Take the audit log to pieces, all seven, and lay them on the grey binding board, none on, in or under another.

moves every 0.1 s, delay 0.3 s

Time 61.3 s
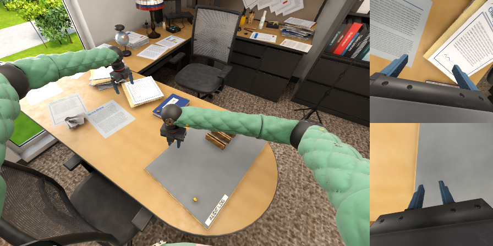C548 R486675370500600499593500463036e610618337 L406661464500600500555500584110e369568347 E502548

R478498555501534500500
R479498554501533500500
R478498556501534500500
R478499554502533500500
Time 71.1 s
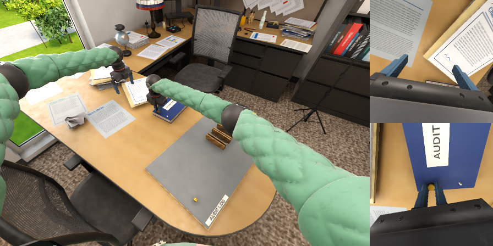C548 R458687439500600500597500477017e549609351 L407661464500600500555500584110e369568347 E502548

R501499499500442500500
R501499499500443499500
R501499499501444500500
R501499499500444500500
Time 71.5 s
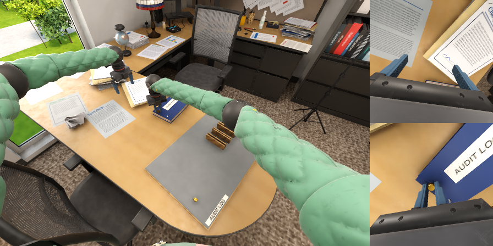C548 R458686439500600500581500558017e549606352 L407661464500600500555500584110e369568347 E502548

R502499499500444500500
R501499499500445500500
R501499499500445500500
R501499499500445500500
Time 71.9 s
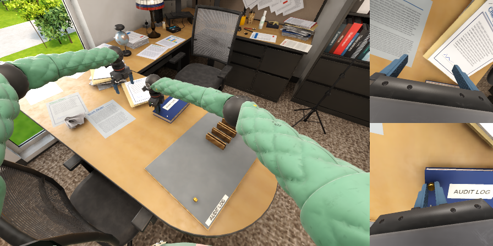C548 R458686439500600500523500597017e550603353 L407661464500600500555500584110e369568347 E502548

R501499499500445500500
R501499499500446500500
R501499499500445500500
R501499499500446500500
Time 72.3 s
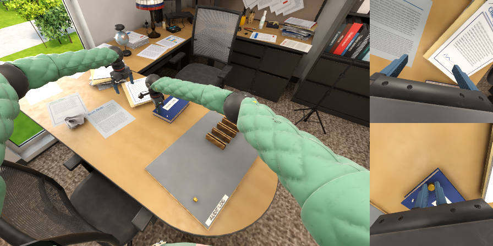C548 R458686439500600500444500583017e550600355 L407661464500600500555500584110e369568347 E502548

R501499499500445500500
R501499499500444500500
R501499499500453500514
R501499499501473500509
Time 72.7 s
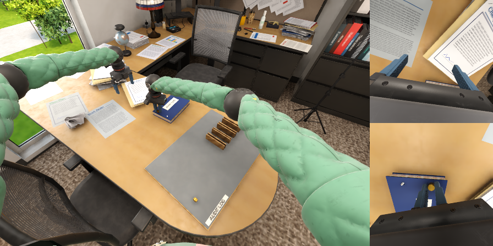C548 R458686439500600500402500518017e550597356 L407661464500600500555500584110e369568346 E502548

hold
R501498499500500500500
R501497499
hold
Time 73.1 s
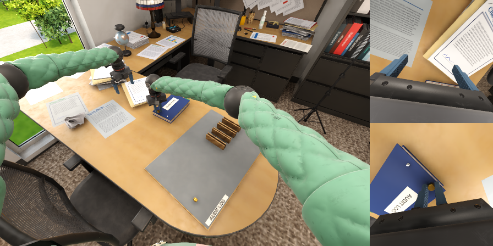C548 R458686439500600500411500455021e550595356 L407661464500600500555500584110e369568346 E502548

hold
hold
hold
hold
hold
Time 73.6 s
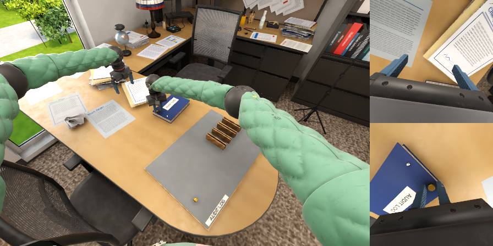C548 R458687438500600500411500455026e550595356 L407660464500600500555500584110e369568346 E502548

R501497498
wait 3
R501498499500523500500
R501498499500545500500
R501498498500554500500
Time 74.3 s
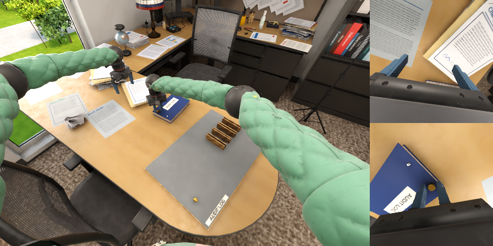C548 R458686438500600500411500455026e551595356 L407661464500600500555500584110e369568346 E502548

R501498498501554500500
R501498499501555500500
R501498499500553501500
R501498498500554501500
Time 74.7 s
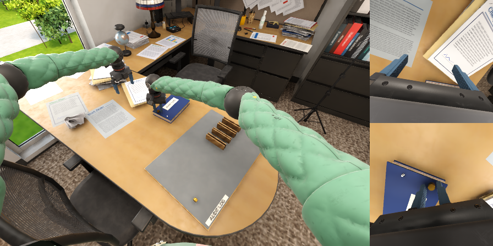C548 R458686438500600500400500506026e550596356 L407661464500600500555500584110e369568346 E502548

R501499498500554500500e482513493
R501498498500554500500
R501499498500555500500
R501498499501554500500
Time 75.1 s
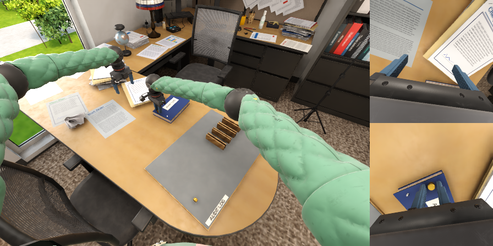C548 R459686438500600500444500583026e550599355 L407661464500600500555500584110e369568346 E502548

R501498499501554500500
R501498499500554500500
R501498499500555500500
R501498498500555500500
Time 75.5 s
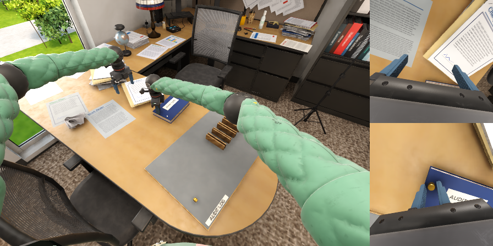C548 R458686438500600500522500598026e550602354 L407661464500600500555500584110e369568346 E502548

R501498498501555500500
R501499498501556500500e482511493
R501498499500556501500
R501498499500557500500
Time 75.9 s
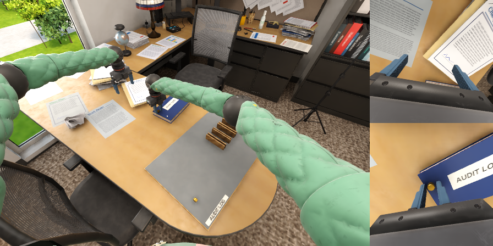C548 R458686438500600500580500560026e550603353 L407661464500600500555500584110e369568346 E502548

R501498499500557500500
R500498498500558500500
R501498499500556500500
R501498498500556500500
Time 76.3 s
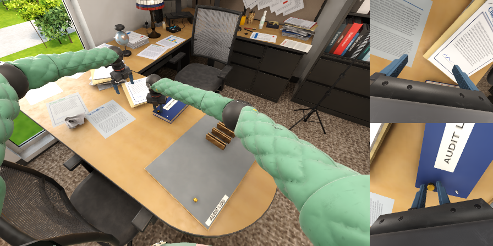C548 R459687438500600500598500481026e549608351 L407661464500600500555500584110e369568346 E502548

R501499498500557500500
R500498498500557500500e479512491
R500497499501552500486
R501499498500530500500
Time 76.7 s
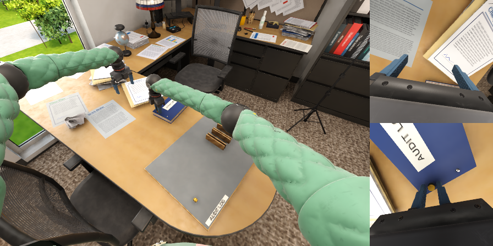C548 R459687438500600500549500413026e549611350 L407661464500600500555500584110e369568346 E502548

R501498499500504500500
R501498499500474500500
R501498499500453500500
R501498499500443500493
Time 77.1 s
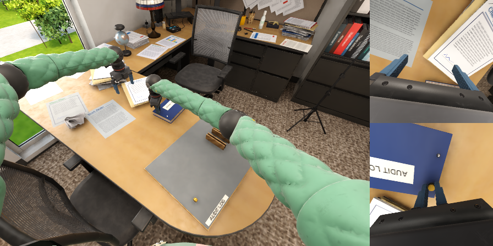C548 R459686438500600500483500401017e547615347 L407661464500600500555500584110e369568346 E502548

R501498499501443500500
R501498499501443500500e486492503
R501498499500443500500
R501498499500444500500
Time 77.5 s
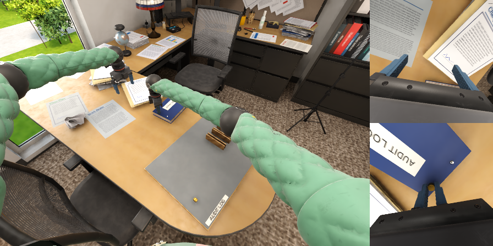C548 R458686438500600500540500408017e548612349 L407661464500600500555500584110e369568346 E502548

R501498499500442500500
R502498499501442500500
R502498499501444500500
R502498499500444500500
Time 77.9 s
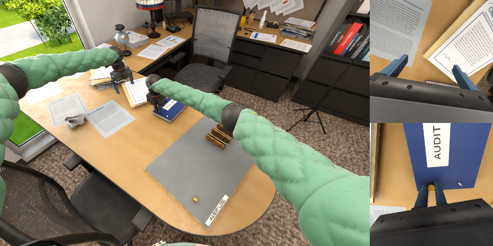C548 R458686438500600500598500480017e549608351 L407661464500600500555500584110e369568346 E502548

R502498499500444499500
R502498499500446499500
R502498499500446500500
R502498499500445500500
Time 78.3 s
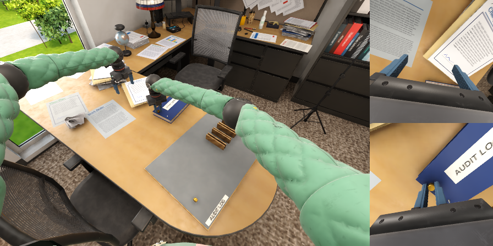C548 R458686438500600500586500551017e550605352 L407661464500600500555500584110e369568346 E502548

R502498499500445500500
R502498499500445500500
R502498499500445500500
R502498499501445500500
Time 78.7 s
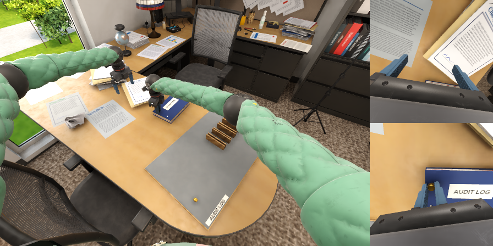C548 R458686438500600500523500597017e550602354 L407661464500600500555500584110e369568346 E502548

R502498500501446500500
R502498500500446500500
R502498499500445500500
R501498499501446500500
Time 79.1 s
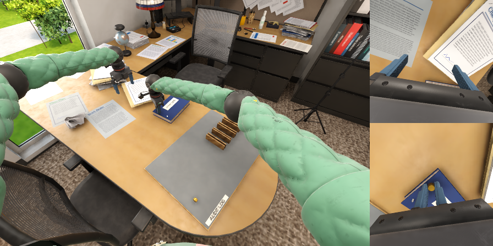C548 R458686438500600500444500583017e551599355 L407661464500600500555500584110e369568346 E502548

R501498499501446500500
R501498499500446499500
R501498499500452499514
R501498499501474500509
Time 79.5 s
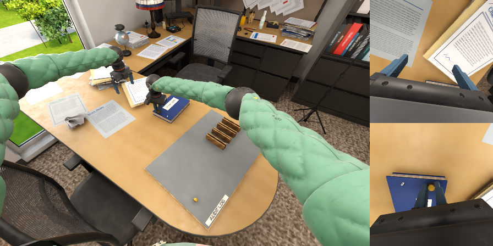C548 R458686438500600500400500507017e551596356 L407661464500600500555500584110e369568346 E502548

R501498499501499500500
R501497499500527500500
R500497499500546500500
R501498499500553500500
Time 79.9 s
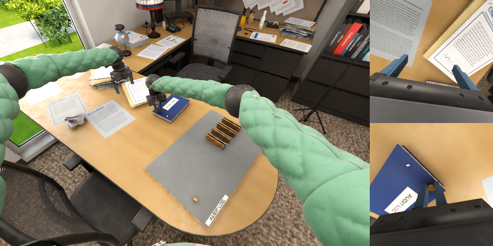C548 R458686438500600500411500455025e551595356 L407661464500600500555500584110e369568346 E502548

R501498498500555501500
R502498498500555500500
R502498499500555500500
R500498498501555500500
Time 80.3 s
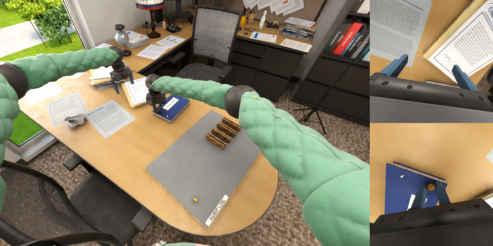C548 R458686438500600500402500520026e551596356 L407661464500600500555500584110e369568346 E502548

R500498498501555500500e483514493
R500498498500554500500e482524488
R501499498500555501500
R502500499500556500500
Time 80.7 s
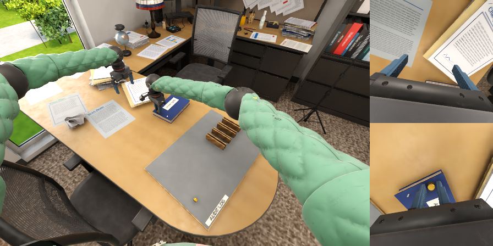C548 R458686438501600501447500585026e551598355 L407661464500600500555500584110e369568346 E502548

R502498500500556500500
R500498498501556500500
R501498498501557500500
R501498498500557500500e481510493
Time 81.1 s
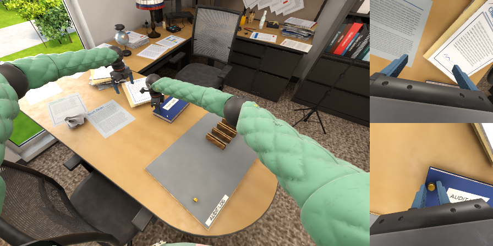C548 R459686438500600500517500599026e550604353 L407661464500600500555500584110e369568346 E502548

R501498499500556500500
R500499498500558500500
R501498499501556500500
R501498499500558500500
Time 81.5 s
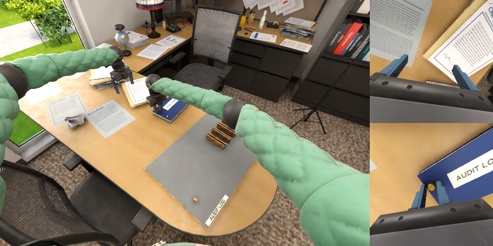C548 R459686438500600500590500544026e549608351 L407661464500600500555500584110e369568346 E502548

R501498499500558500500
R500498498500556500500
R501498498501558500500e481509493
R501498498500557500500
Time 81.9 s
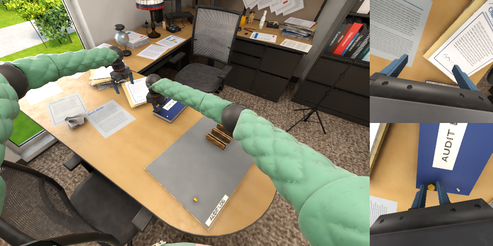C548 R459686438500600500592500462026e548611349 L407661464500600500555500584110e369568346 E502548

R500499498500557500500
R500498499500556500500
R501498499500543500486
hold
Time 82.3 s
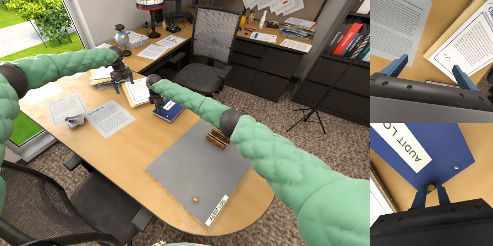C548 R458687438500600500531500405026e547616347 L407661464500600500555500584110e369568346 E502548

hold
hold
hold
hold
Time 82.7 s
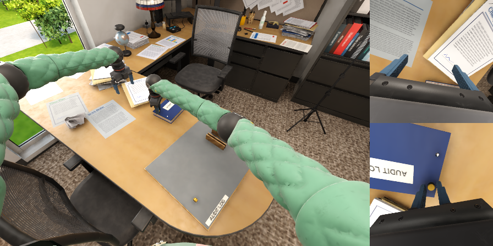C548 R458687438500600500483500401017e546617346 L407661464500600500555500584110e369568346 E502548

R502498499501500500493
hold
hold
R501498499500476500500
R501498499500453500500
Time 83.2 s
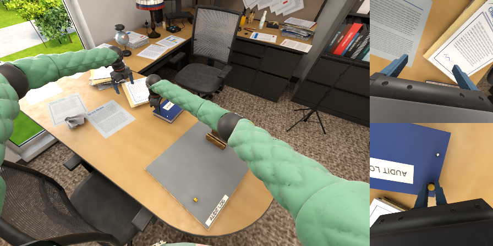C548 R458687438500600500483500401017e546618346 L407661464500600500555500584110e369568346 E502548

R501498499500444500500
R501498499500442500500
R501498499500442500500e487490504
R501498499501441500500
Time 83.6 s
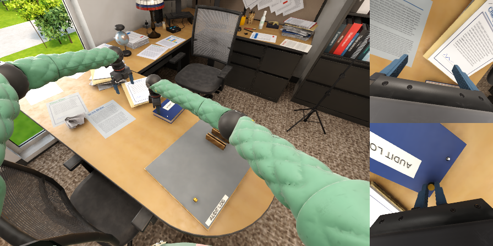C548 R458687438500600500537500407017e547615348 L407661464500600500555500584110e369568347 E502548

R501498499501442500500
R501498499500443500500
R501498499500442500500
R501498499501443500500
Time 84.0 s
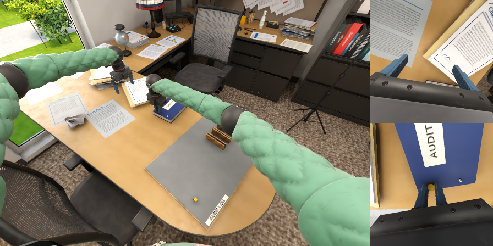C548 R458686438500600500590500457017e549612349 L407661464500600500555500584110e369568346 E502548

R501498499501442500500
R501498499500443500500
R501498499500443500500
R501498499501445500500
